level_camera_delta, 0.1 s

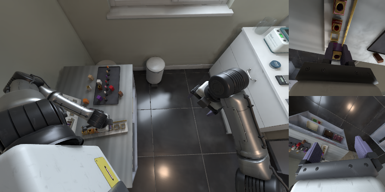R 241 475 171, 0 100 0, 65 0 -76, 94. L -231 756 127, 0 100 0, -13 0 99, 23. Base. Camera 857, 0 92 40, 100 0 0

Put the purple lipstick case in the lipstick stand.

R500500500500500500500 L495520490499498500490 B500500500
